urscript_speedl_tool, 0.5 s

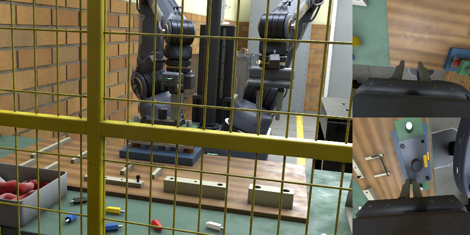R 9 235 1191, 0 100 0, 38 0 92, 8. L 246 211 1126, 0 100 0, -97 0 26, 37. Base. Camera 376, 1 20 98, 100 -4 0

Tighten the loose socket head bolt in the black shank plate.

speedl(in_tool([-0.001, -0.001, 0.000, 0.01, 0.00, 0.10]), a=5) # right
rq_move(203) # right
speedl(in_tool([0.000, -0.001, 0.000, 0.00, 0.00, 0.00]), a=5) # left
rq_move(170) # left
set_base([0.000, 0.000, 0.000])
